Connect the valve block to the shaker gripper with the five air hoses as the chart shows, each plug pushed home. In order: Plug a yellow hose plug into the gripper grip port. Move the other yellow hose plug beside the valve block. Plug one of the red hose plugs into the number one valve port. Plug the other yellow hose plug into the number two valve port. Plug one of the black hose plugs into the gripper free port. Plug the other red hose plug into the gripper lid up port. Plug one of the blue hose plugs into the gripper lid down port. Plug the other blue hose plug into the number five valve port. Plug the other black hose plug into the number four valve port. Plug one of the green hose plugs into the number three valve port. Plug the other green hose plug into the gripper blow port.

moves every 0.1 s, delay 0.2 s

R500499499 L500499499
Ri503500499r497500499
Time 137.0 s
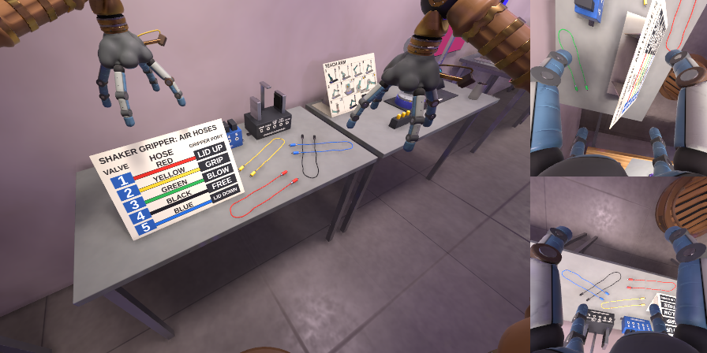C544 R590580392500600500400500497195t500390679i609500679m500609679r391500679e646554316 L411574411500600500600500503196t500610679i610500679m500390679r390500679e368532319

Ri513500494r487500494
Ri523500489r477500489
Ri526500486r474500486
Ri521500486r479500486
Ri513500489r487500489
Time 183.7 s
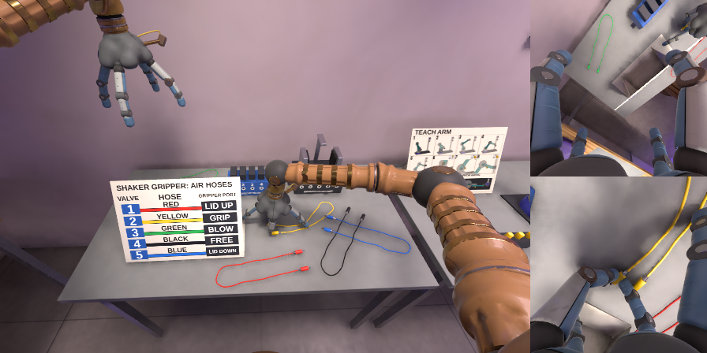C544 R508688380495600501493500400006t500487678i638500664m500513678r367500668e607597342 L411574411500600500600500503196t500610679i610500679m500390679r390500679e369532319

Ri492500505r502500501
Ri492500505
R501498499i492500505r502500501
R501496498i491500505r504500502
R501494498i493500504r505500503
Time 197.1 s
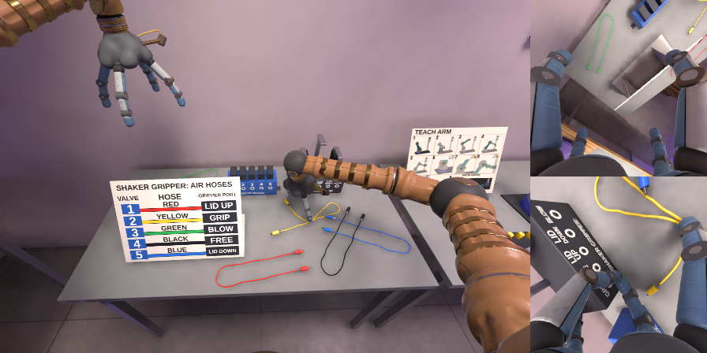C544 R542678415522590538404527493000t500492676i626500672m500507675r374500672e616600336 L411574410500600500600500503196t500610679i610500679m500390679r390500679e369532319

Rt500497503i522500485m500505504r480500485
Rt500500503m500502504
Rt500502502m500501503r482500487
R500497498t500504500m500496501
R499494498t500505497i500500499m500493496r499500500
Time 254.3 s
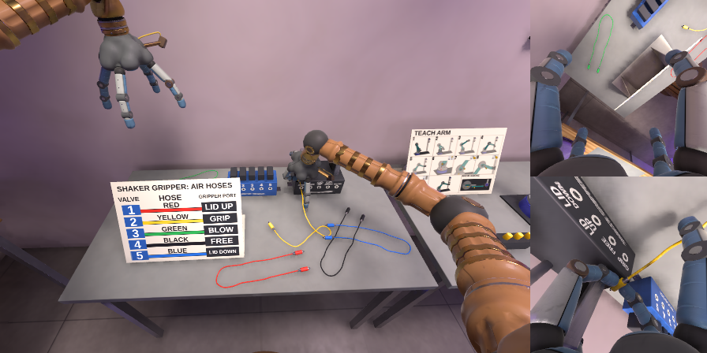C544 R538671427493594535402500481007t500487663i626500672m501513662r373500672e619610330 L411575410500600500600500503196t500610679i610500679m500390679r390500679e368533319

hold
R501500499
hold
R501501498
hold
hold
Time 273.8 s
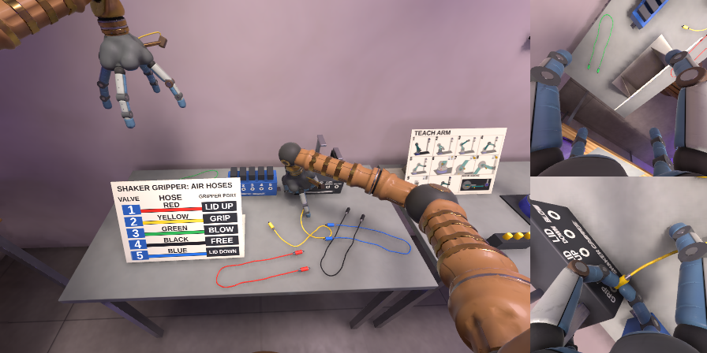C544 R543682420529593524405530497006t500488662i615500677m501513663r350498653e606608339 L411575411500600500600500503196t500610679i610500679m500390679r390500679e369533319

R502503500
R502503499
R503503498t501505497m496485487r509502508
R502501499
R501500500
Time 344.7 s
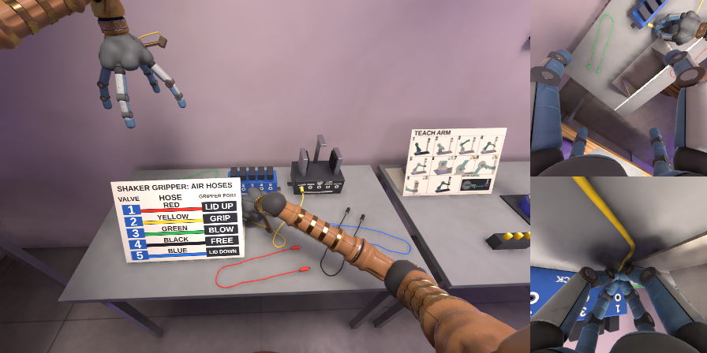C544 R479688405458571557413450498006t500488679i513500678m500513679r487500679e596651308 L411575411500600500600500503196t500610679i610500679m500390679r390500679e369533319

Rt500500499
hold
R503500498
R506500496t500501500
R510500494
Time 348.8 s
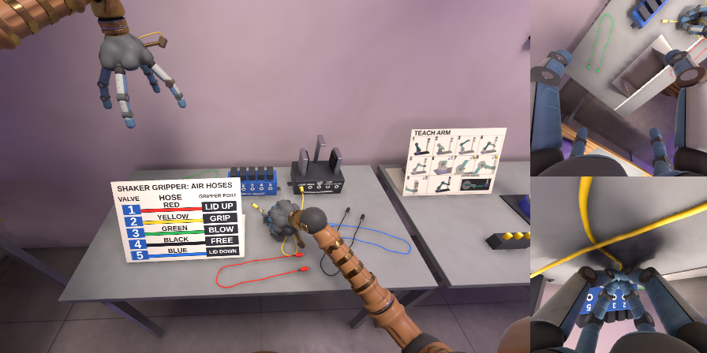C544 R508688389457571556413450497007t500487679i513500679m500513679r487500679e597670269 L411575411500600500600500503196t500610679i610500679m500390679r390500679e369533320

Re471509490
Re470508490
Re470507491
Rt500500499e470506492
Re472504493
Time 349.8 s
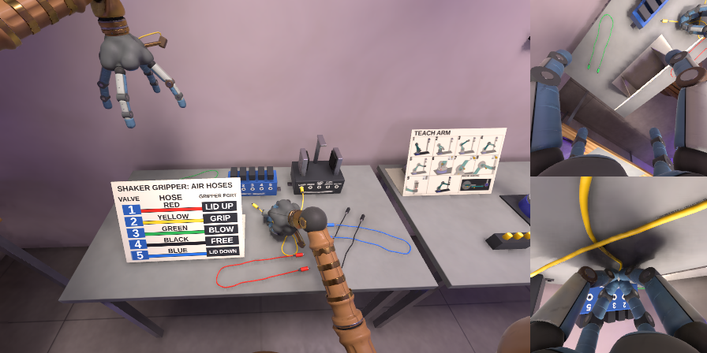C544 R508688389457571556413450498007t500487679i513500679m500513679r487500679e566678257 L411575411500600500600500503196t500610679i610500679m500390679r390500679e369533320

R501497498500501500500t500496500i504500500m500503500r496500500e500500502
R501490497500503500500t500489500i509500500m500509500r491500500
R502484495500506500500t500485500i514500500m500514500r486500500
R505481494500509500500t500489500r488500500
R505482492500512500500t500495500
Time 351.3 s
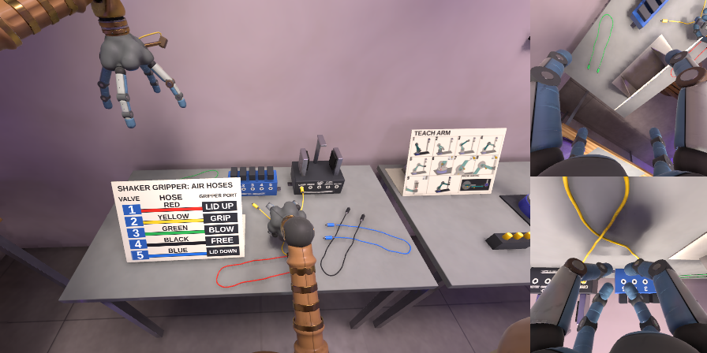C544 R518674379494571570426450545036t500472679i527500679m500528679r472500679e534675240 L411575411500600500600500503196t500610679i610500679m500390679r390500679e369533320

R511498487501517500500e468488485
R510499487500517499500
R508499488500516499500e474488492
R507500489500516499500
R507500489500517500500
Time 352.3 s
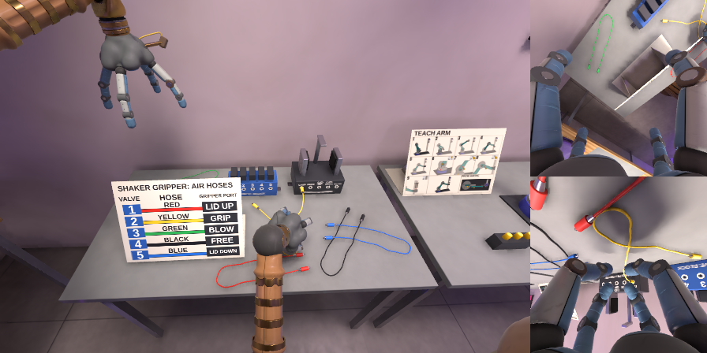C544 R529673367536571560465450579036t500472679i527500679m500528679r472500679e508663228 L412575411500600500600500503196t500610679i610500679m500390679r390500679e369533320

R503500488500516499500
R504499489500517499500
R503499489500516500500
R503500488500516500500
R503500488500516500500
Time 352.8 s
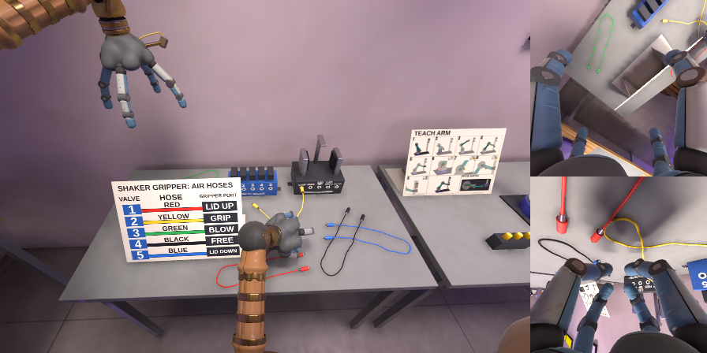C544 R531673360553571546491450586036t500472679i527500679m500528679r472500679e498657228 L412575411500600500600500503196t500610679i610500679m500390679r390500679e369533320

R502500488500516500500
R501499489500516500500
R500499489500516500500
R501500489500516500500
R501500490499515500500
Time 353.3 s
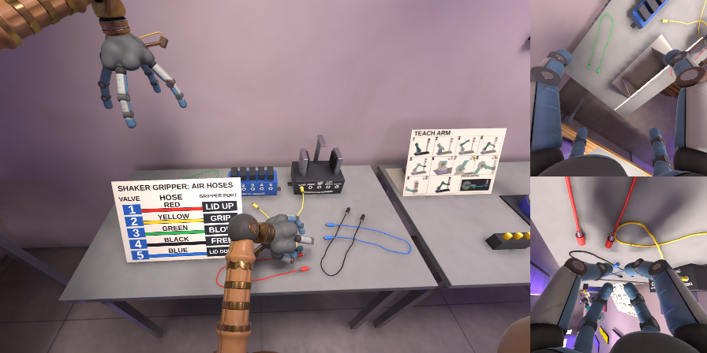C544 R533673353565571528518450585036t500472679i527500679m500528679r472500679e489650232 L412575411500600500600500503196t500610679i610500679m500390679r390500679e370533320

R501500492499512500500
R501500494500508500500
hold
R501499498500501500500
hold
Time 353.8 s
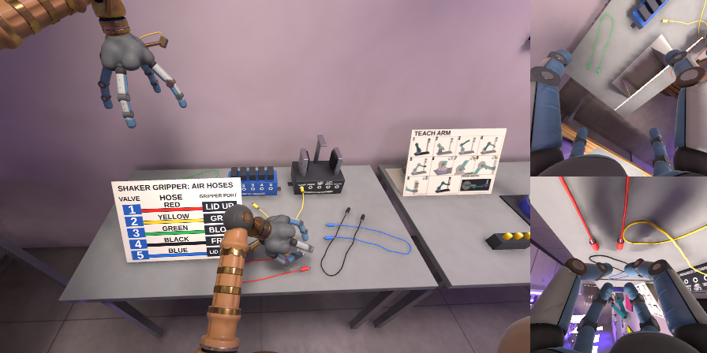C544 R533673348570571511538450578036t500472679i527500679m500528679r472500679e483645238 L412575411500600500600500503196t500610679i610500679m500390679r390500679e370533320

hold
hold
Re509509505
Re517516507
R502500500e518517508
Re517516508
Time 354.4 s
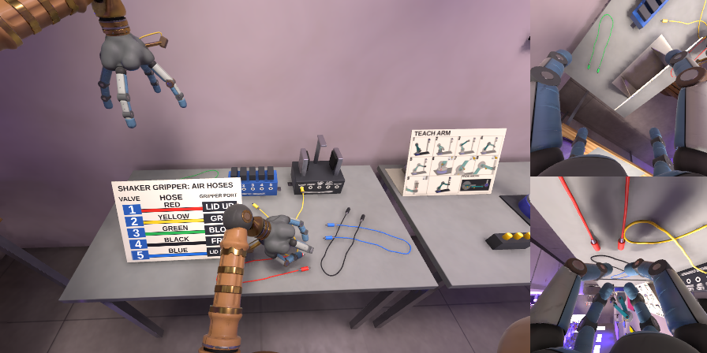C544 R533673348570570510539450578036t500472679i527500679m500528679r472500679e484647238 L412575411500600500600500503196t500610679i610500679m500390679r390500679e370533320

Re517515509
Re517514509
Re517513509
R502502496
R503504493500499500500e502501494
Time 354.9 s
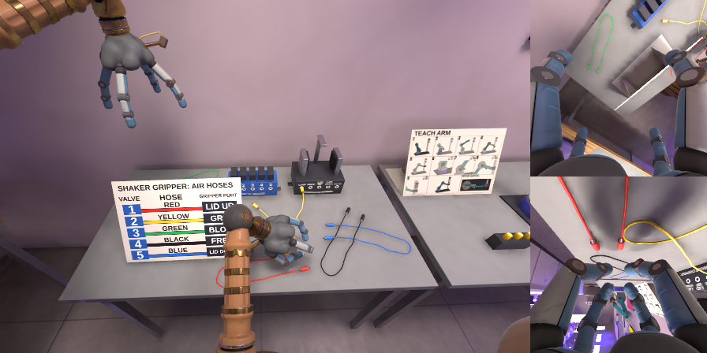C544 R533673348570570511538450578036t500472679i527500679m500528679r472500679e495656242 L412575411500600500600500503196t500610679i610500679m500390679r390500679e370533320

R504507489500498500500
R505510486500498500500
R506512486500498500500
R505513486500498501500
R504513486
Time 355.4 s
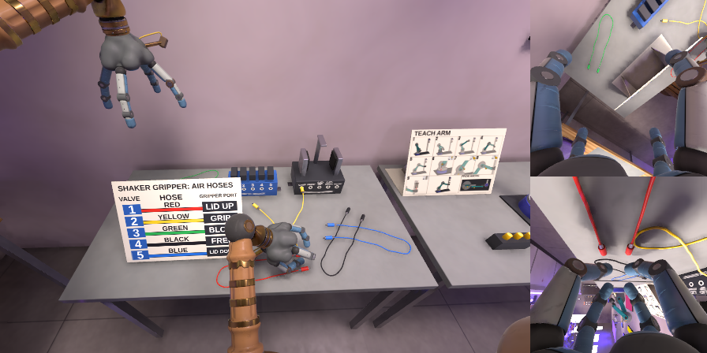C544 R535678342570570513535450579036t500472679i527500679m500528679r472500679e503661235 L412575411500600500600500503196t500610679i610500679m500390679r390500679e370533320

R504511486
R503509488500500500500e504500490
R503507491e497497491
R502504495
hold
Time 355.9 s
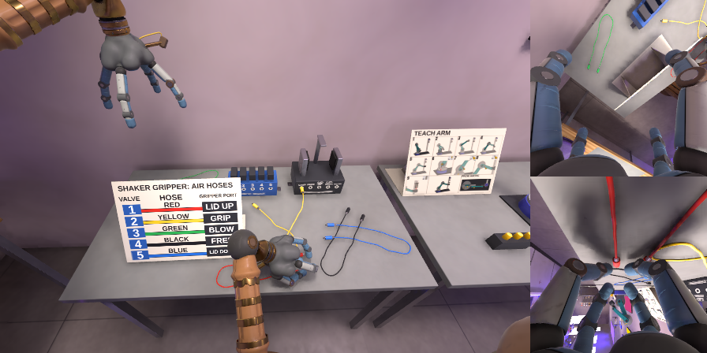C544 R536683337570570515534450579036t500472679i527500679m500528679r472500679e508663229 L412575411500600500600500503196t500610679i610500679m500390679r390500679e369533320

hold
Rt500501500i498500500m500498500r502500500
R501501499i498500499m500497499r502500499
R501502499t500505497i492500496m500491496r508500496
R501503500t500503500i498500500m500498500r502500500
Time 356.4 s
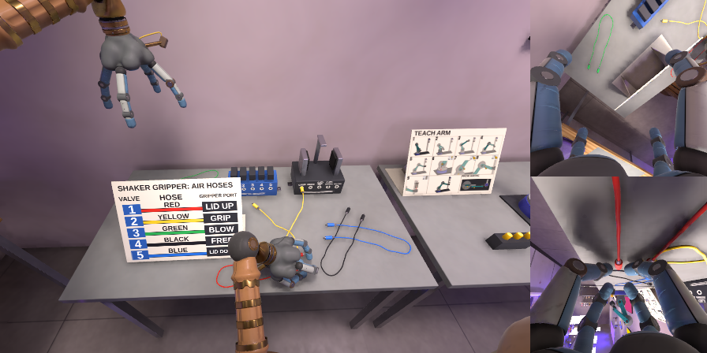C544 R536684336569570514535450579035t500472679i527500679m500527679r473500679e507663227 L412575411500600500600500503196t500610679i610500679m500390679r390500679e370533320

R501504500t500503499i496500498m500496498r504500498
R501503499t500506497i490500495m500490495r510500495
R500501499t500498501i502500501m500502501r498500501
R500501499t500502500i498500500m500498500r502500500
Rt500506498i493500497m500493497r507500497
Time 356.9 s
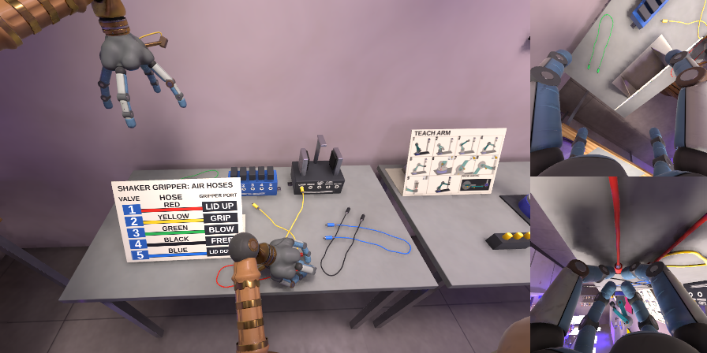C544 R536686336570570514535450579019t500479676i517500674m500517675r482500674e508663227 L412575411500600500600500503196t500610679i610500679m500390679r390500679e370533320

R501501499t500498501i504500502m500504502r496500502
R501502499t500496503i507500504r494500504
R501502499
R501502499t500498501m500504502
R501503499
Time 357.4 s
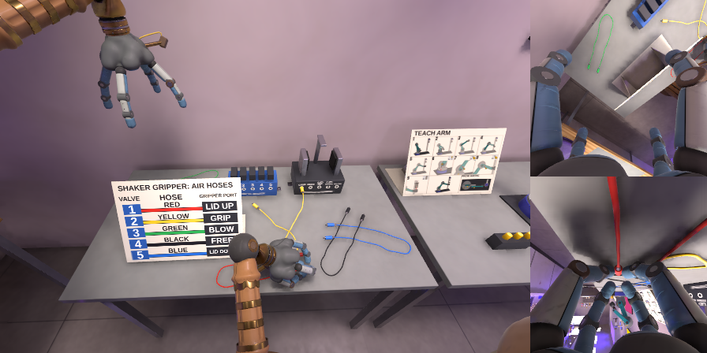C544 R536687336570570514535450579025t500477678i522500678m500522678r478500678e508663227 L412575411500600500600500503196t500610679i610500679m500390679r390500679e370533320

R501499499t500497501
hold
Rt500497501
Rt500497501
hold
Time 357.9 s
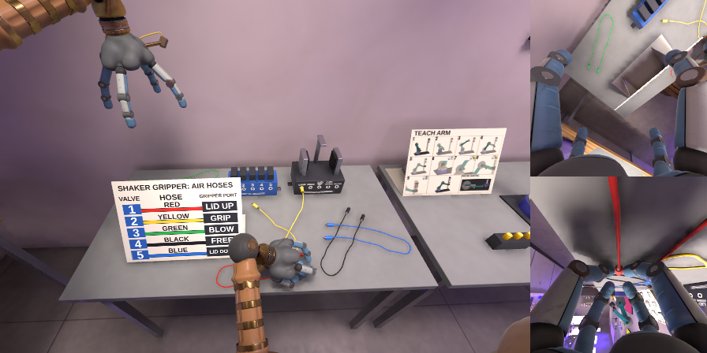C544 R536687336569571514535450579028t500476678i524500679m500524679r476500679e508663227 L412575411500600500600500503196t500610679i610500679m500390679r390500679e370533320

Rt500497502
Rt500500501i497500500m500497500r503500500
R501501500t500504501i495500500m500495500r505500500
R501502500t500505500i494500500m500495500r506500500
R501503499t500505500i494500500m500494500r506500500
R501503499t500499500i500499499m500494500r506500500
Rm500494499r506500499
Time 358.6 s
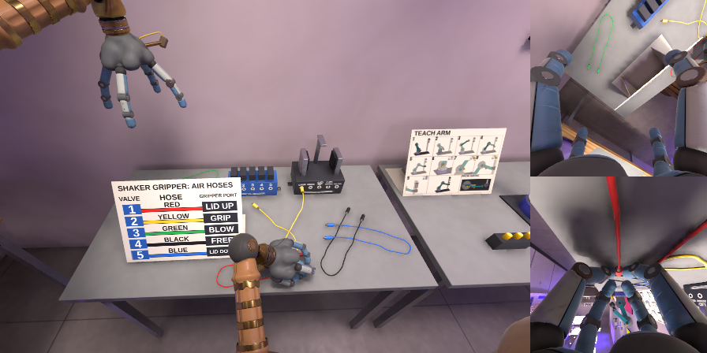C544 R536687336569571514535450579020t500481679i520501680m500520679r481500679e508663227 L412575411500600500600500503196t500610679i610500679m500390679r390500679e370533320

Rm500494499r506500499
Rm500494500r506500500
Rm500495500r505500500
Rm500494499r506500499
Rt500501500i497498499m499494497r506501497
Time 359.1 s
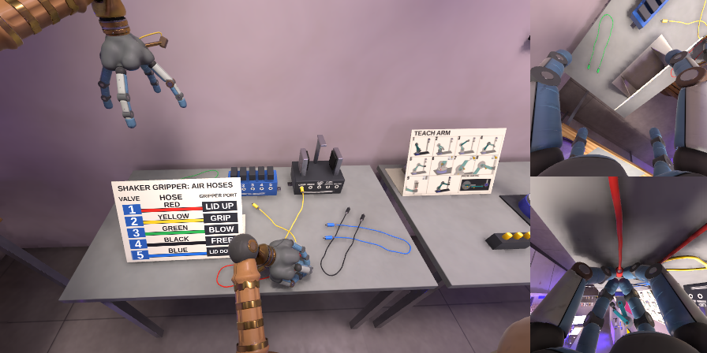C544 R536688336570570514535450579011t500481678i520502678m501512680r489499680e508663227 L412575411500600500600500503196t500610679i610500679m500390679r390500679e370533320

Rt500507497i488498494m499486491r514501491
Rt500512493i480497488m498479485r521502485
Rt500513492i478497487m497478484r522502484
Rt500508496i486497493m497486491r515503491
R501499499
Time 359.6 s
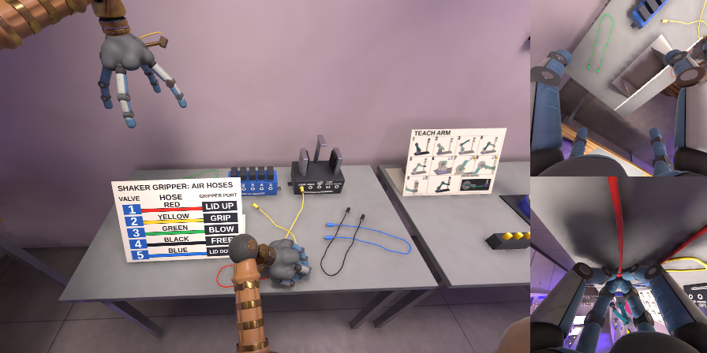C544 R536688336569571514535450579004t500483677i518503677m503507677r494497677e508663227 L412575411500600500600500503196t500610679i610500679m500390679r390500679e370533320

R501497499
R501494499
R500489499t500505498i492497496m497492496r509503495e491495502
R499486499e484491501
R498486499m497491495e483489500
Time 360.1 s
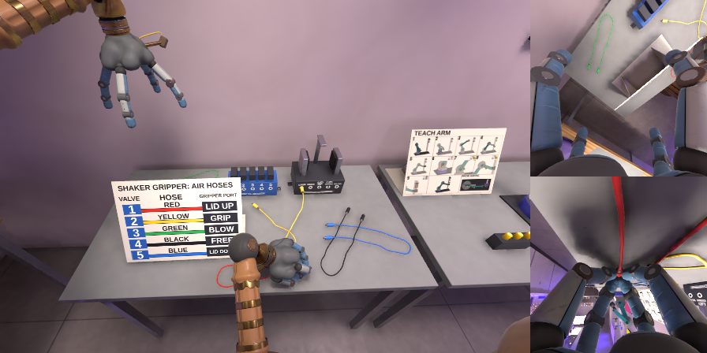C544 R536686336570570514535450579005t500483678i518503678m503507677r493497678e508663227 L412575411500600500600500503196t500610679i610500679m500390679r390500679e369533320

R499487499t500506497i491497496r510503494e483489500
R497487500e483489501
R496488501e483489503
R497493501
hold
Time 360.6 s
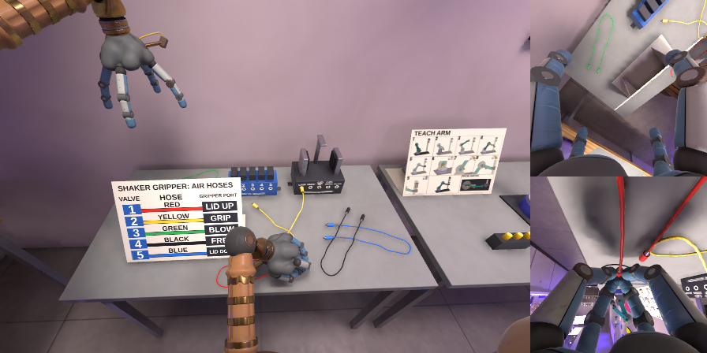C544 R534679337569571514535450579006t500482678i518503678m503508678r493497678e499657227 L412575411500600500600500503196t500610679i610500679m500390679r390500679e370533320

hold
hold
hold
R500498501500497500500e505504502
R498497504500493500500e513510503
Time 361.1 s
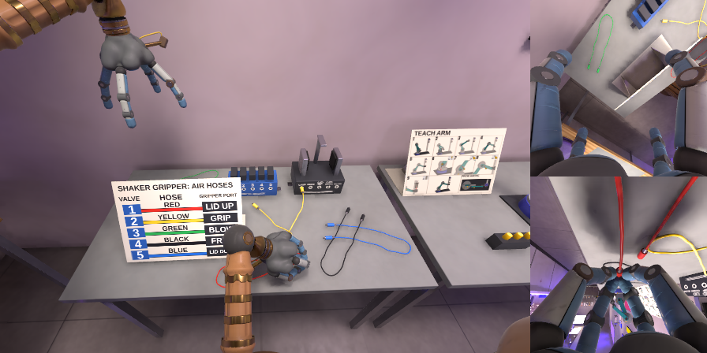C544 R534678337569571514535450579006t500482678i518503678m503508678r493497678e496656227 L412575411500600500600500503196t500610679i610500679m500390679r390500679e370533320

R497496506500490500500e523516503
R497495507500488500500e530520505
R497495509500486501500t500507496i489497494m497489493r512503493e532520507
R497496510500486501500t500506497i490497495m497490494r510503494e527515506
R496496509500486500500t500508496i488497494m497488493r513503493e526513506
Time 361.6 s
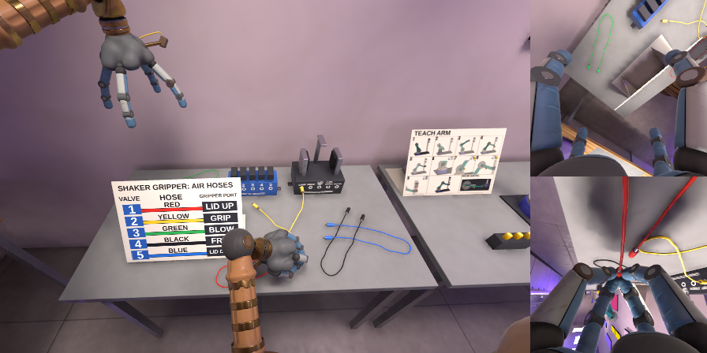C544 R532676341566570526520450584006t500482678i518503678m503508678r493497678e506662227 L412575411500600500600500503196t500610679i610500679m500390679r390500679e370532320

R497496509500486500500t500507497i489497495m497489494r512503493
R497495509500486501500
R497495509500486501500t500508495i487497493m497487492r514503491
R497496510501486501500t500506497i491497495m497490494r510503494
R497496511501486502500i490497495r511503494
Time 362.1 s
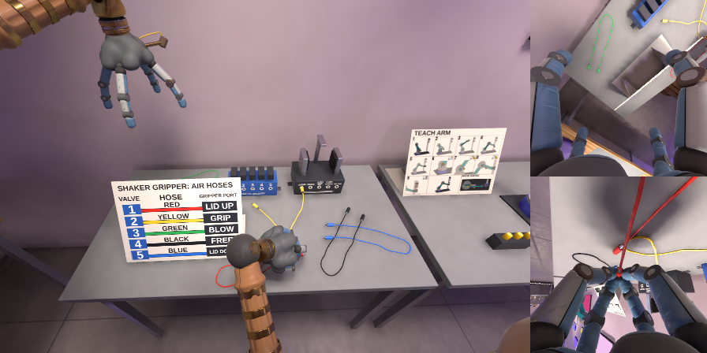C544 R529673347556571543497450587005t500483678i518503678m503508678r493497678e520669229 L412575411500600500600500503196t500610679i610500679m500390679r390500679e369533320

R497497510501486502500e519507504
R498498509501487502500e526509508
R497498509501486502500
R497497510501486502500t500507496i489497494m497488493r512503492
R497497510501486502500i490497495m497490494r511503493
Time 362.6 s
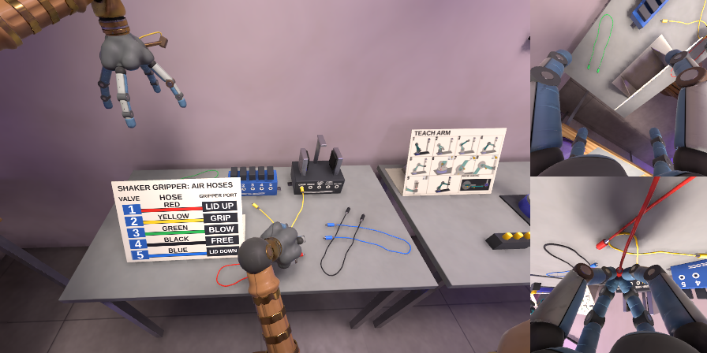C544 R526672354541571557476448582006t500482678i518503678m503508678r493497679e531673230 L412575411500600500600500503196t500610679i610500679m500390679r390500679e369533320

R498497511501486502500r511503494
R497498512501486502500t500506497
R497499514502486502500t500507496i489497494m497488493r512503493
R496499514502486502500t500509495i487497493m497486492r515503491
R496498515501487502500t500510494i484497491m497484490r517503489
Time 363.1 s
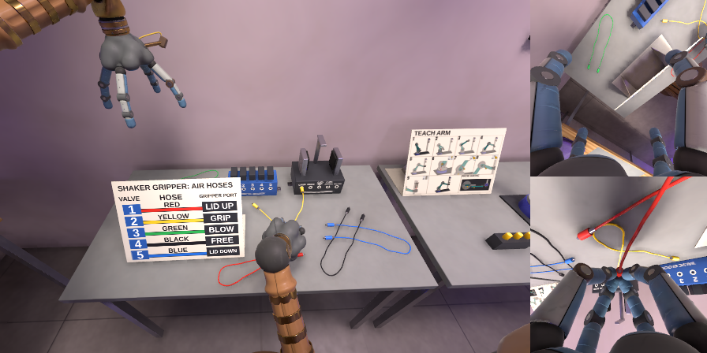C544 R523671361522571567456446572006t500483678i518503678m503508678r493497679e536674230 L412575411500600500600500503196t500610679i610500679m500390679r390500679e369533320

R495499516501487503500t500512494i482497490m497482489r519503488
R494500518501488506500t500513493i480497489m497480487r521503486
R493500519501489509500t500515492i478497487m497478485r523503484
R491500520500490510500
R490501523500491511500m497478485
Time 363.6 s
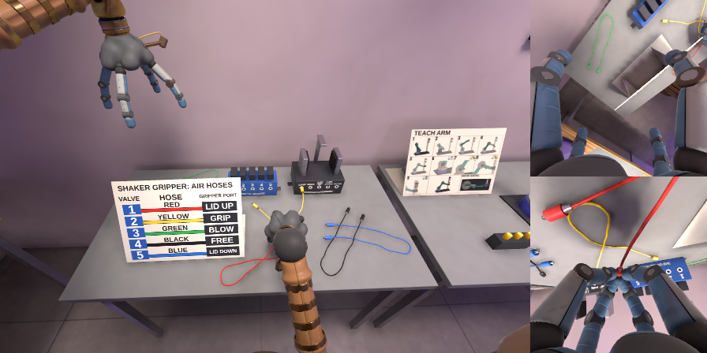C544 R518671371501570571445441559004t500483678i517503678m503507678r494497678e541676235 L412575411500600500600500503196t500610679i610500679m500390679r390500679e369533320

R489501525501491511500
R487501526501490511500
R486501526500490512500
R486501525500491512500
R486501524500491512500
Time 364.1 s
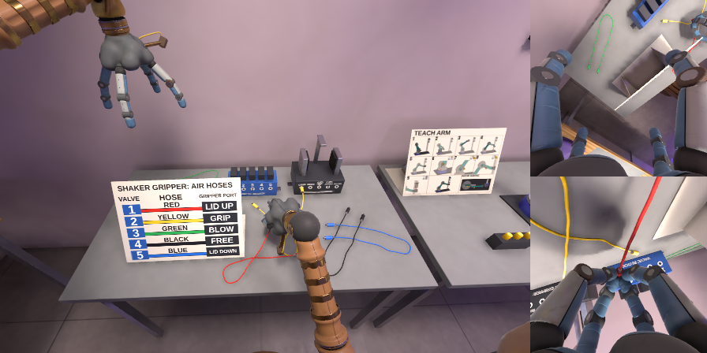C544 R510671385475568569448430549004t500484678i517503678m503507678r494497678e553678249 L411575411500600500600500503196t500610679i610500679m500390679r390500679e369533320

R484503523500494513500t500498501i500497501m497500501r501503501
R483504522499497514500i497497501m497499501
R482506522499499514500e521495524
R481508522498499514500i495499500
R502499498500500500500i494500499r503502498
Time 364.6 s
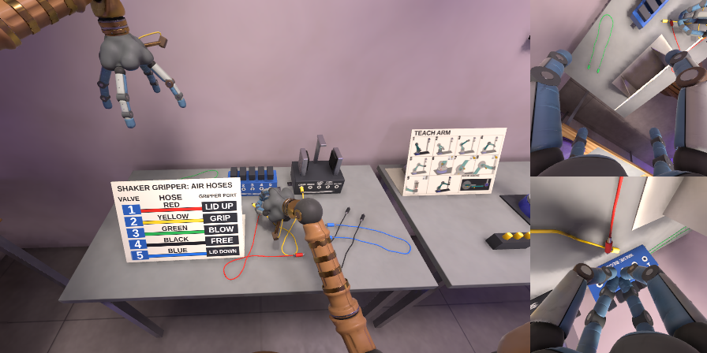C544 R500673399453560565460420545009t500482679i517500679m502510680r491498681e567677264 L411575411500600500600500503196t500610679i610500679m500390679r390500679e369533320

Ri493500499
Ri493500499
Ri492500499
Rt500507497i489501494m500487493r513502493
Rt500512494i483501488m500480488r520502488
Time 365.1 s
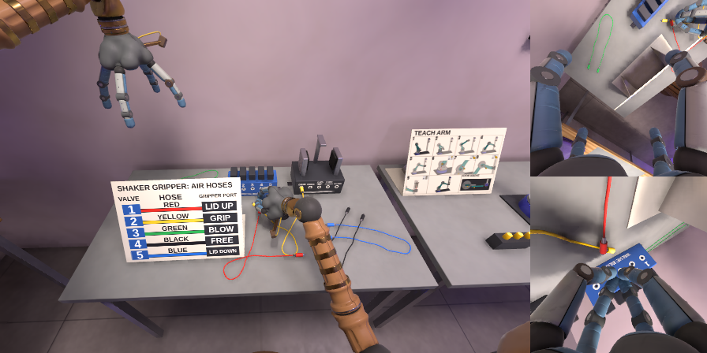C544 R499673400451559564462419545009t500481679i512499681m500510681r490498681e569676267 L411574411500600500600500503196t500610679i610500679m500390679r390500679e369532320

R501500499501500498500t500509495i487502490m500484490r515502490
R500500498501499496500t500503499i497503496m499495495r504502495
R499502497501499493500t500499500i505503499m499505498r494502498
R498505498502499491500t500498501i506502500m499507499r492502499
R497506498502498490500
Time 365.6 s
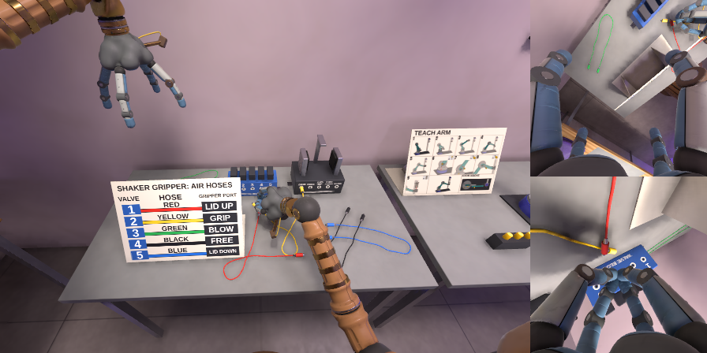C544 R499674399453560565458420544006t500485678i511498678m501510680r491498679e570676267 L411575411500600500600500503196t500610679i610500679m500390679r390500679e369533320

R497506498502498489500r496501501
R498506498502499489500
R499506498502499490500
R498505498502498490500
R498505498502498489500
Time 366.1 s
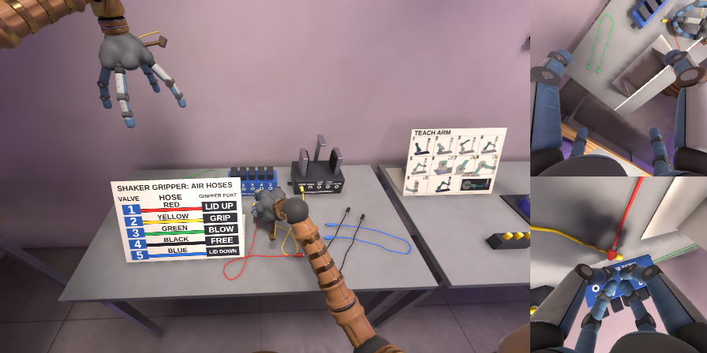C544 R497678399465567566440430539014t500483679i516500678m500516679r483500679e571675271 L411575411500600500600500503196t500610679i610500679m500390679r390500679e369532320

R498505498502499489500
R497506497502498490500
R498506497502498490500
R498505498502499489500
R498503499502499491500
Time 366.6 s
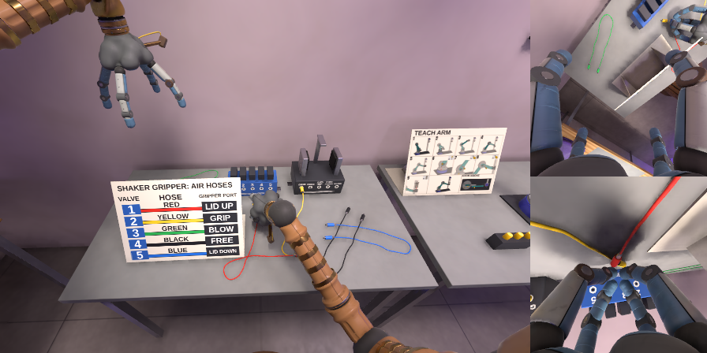C544 R496681398475570567427441535014t500483679i516500678m500516679r483500679e571674274 L411575411500600500600500503196t500610679i610500679m500390679r390500679e369532320

R499503499501499493500
R500501499501499496500
R501500499
hold
Rt500501500
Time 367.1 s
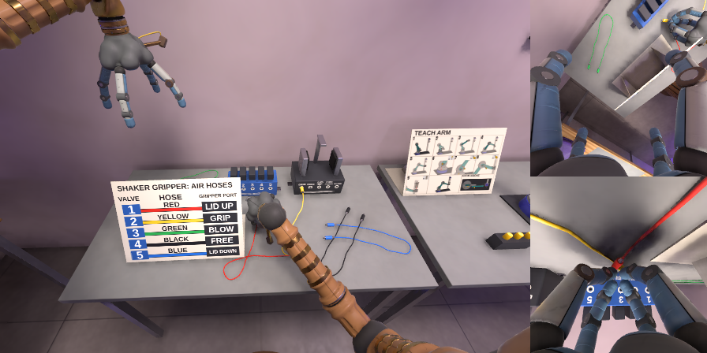C544 R495683398484571569419450532014t500483679i516500678m500516679r483500679e572673278 L411575411500600500600500503196t500610679i610500679m500390679r390500679e369532320

R501499499
hold
hold
Rt500499500
hold
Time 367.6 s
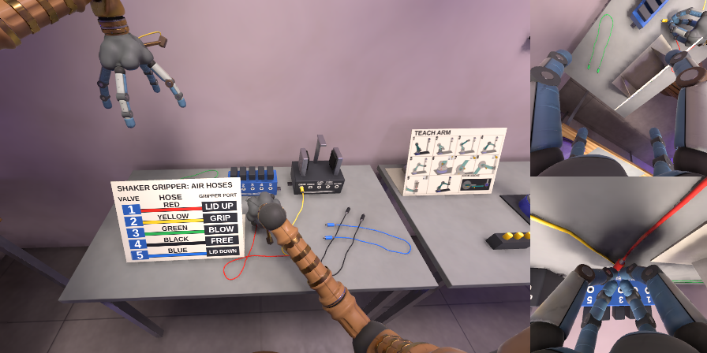C544 R495683398483571569419450532013t500484679i516500678m500516679r483500679e572673277 L411575411500600500600500503196t500610679i610500679m500390679r390500679e369532320

hold
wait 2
R501500499
R501501499
R501502499
R501502499
